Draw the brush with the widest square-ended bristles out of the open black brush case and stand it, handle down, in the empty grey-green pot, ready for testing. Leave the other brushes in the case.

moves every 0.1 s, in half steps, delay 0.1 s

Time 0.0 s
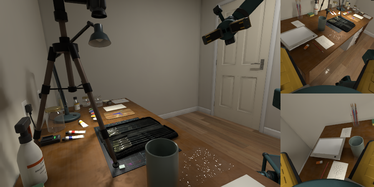C512 R573480384443525422427527562087e661411402 L687485265415530542544498590087e758429313

hold
R500504500 L500504500
R500516500e500516500 L500516500e500516500
R500530500e503532500 L500530500e500532500
R500542500e500542500 L500542500e500542500
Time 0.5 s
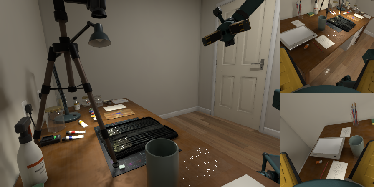C512 R573482384443525422427527562087e660412402 L687487265415530542544498590087e758430312

R500550500e493542502 L500550500e500544497
R500552500e492542504 L500552500e498546496
R498544499e497540500 L498542499e498542499
R500538500e501540498 L500538500e500540500
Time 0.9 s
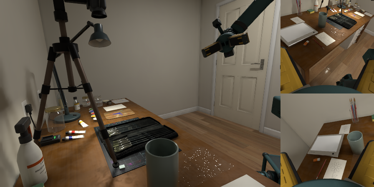C512 R573493384443525422427527562087e659422402 L687498265415530542544498590087e758440312

R500542500e500540500 L500542500e500542500
R500540500e502542501 L500540500e500542500
R500542500e500542500 L500542500e500542500
R500540500e501542498 L500540500e502540501
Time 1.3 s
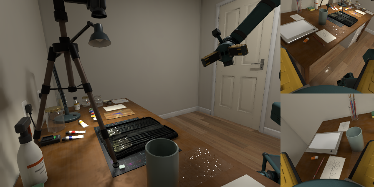C512 R573502384443525422427527562087e659430402 L686506265415530542544498590087e758449312

R500540500e501542498 L500540500e500542500
R500532500e510542497 L500532500e500538503
R500520500e511532496 L500520500e501528506
hold
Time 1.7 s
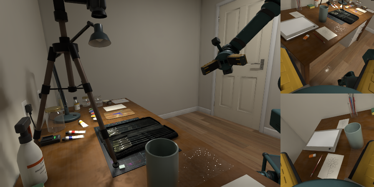C512 R573509384443525422427527562087e660440402 L686514265415530542544498590087e758458312

hold
hold
hold
hold
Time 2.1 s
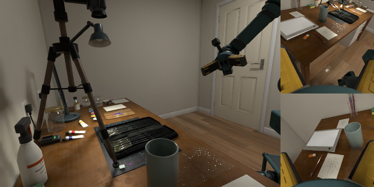C512 R573510384443525422427527562087e661441401 L686514265415530542544498590087e758459313

R494506501
R488512503503502500495
R475520506504504498500
R464528507506504499489
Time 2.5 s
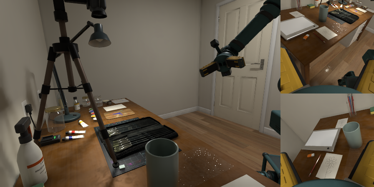C512 R571511384442526423427526563087e659441402 L686515265415530542544498590087e758459313

R451540510508506499500 L500500500
R442550512510508497481
R430556514512510497500
R421562516514512498491
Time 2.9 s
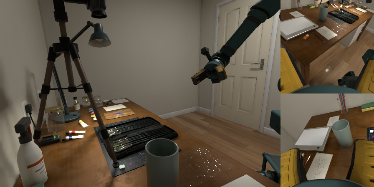C512 R560521386439532427430523568069e647443405 L687515265415530542544498590087e758459313

R421564516514512498500
R421566516514512496489
R422564518514512496500
R422564518512510497489
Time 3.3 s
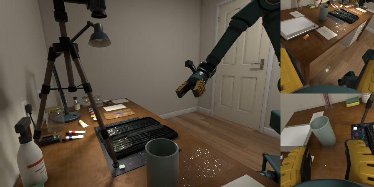C512 R542535389435540436437517575052e628449408 L687515265415530542544498590087e758459313

R421564516512510497500
R419564518514510498486
R421562516513510500500
R422562518511510499486
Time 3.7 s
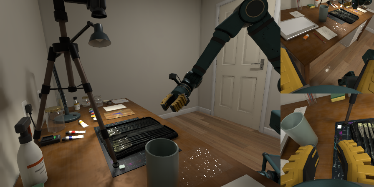C512 R525549393431547445442511581030e612458410 L687515265415530542544498590087e758459313

R419564518511510499500e437556509
R421564516511510499490
R428558517510510497500
R436550513510510497496
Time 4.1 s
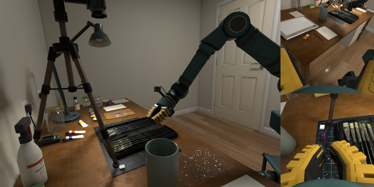C512 R508563396429552453447505585010e597471411 L686515265415530542544498590087e758459313

R444542512508508499500
R457534509507506501495
R471522508
R483512505503502500500
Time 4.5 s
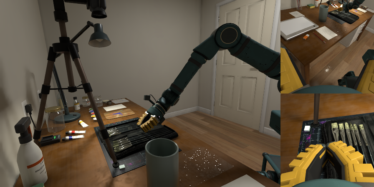C512 R497571398427555459452501587000e589481410 L686515265415530542544498590087e758459313

R492504504
hold
hold
hold
R502506507505500497500
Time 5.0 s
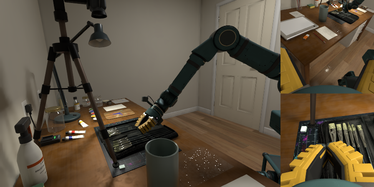C512 R495572399427556460452500588000e587483410 L687515265415530542544498590087e758459313

R506514518509500492500
R508524532517502485500
R510534541521502481500
R511538537519502482500
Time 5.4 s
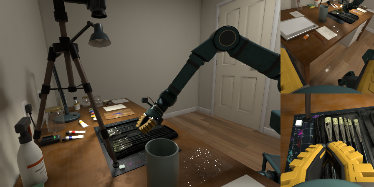C512 R496575402431563465452497588000e587483410 L687515265415530542544498590087e758459313

R509538530517502485500
R505530517510500490500
R502520507
R502510501
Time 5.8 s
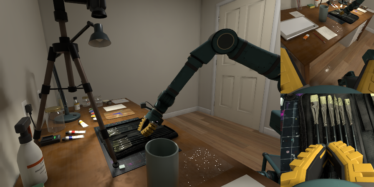C512 R498583409438574473452491587000e585486409 L687515265415530542544498590087e758459313

hold
hold
hold
R500502500
R500508500500502500500
